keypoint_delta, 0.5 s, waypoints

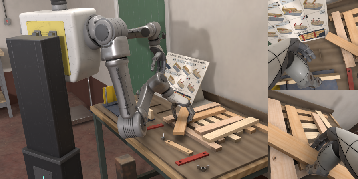R 197 651 1485, 3 100 10, 97 0 -25, 45, tips 14 21 134, 25 81 135, 7 82 135, -11 82 132. L 92 455 1697, -31 82 -49, -55 -57 -61, 56, tips 13 -14 134, 25 -86 135, 6 -87 135, -11 -88 131. Base. Camera 716, -2 31 95, 100 8 0

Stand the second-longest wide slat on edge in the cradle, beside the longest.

R474445508544502504517488526t503534490i499481496m500489497r500494499 L500500500503503503498498498t500499500i500500500m500500500r500500500 B500500500
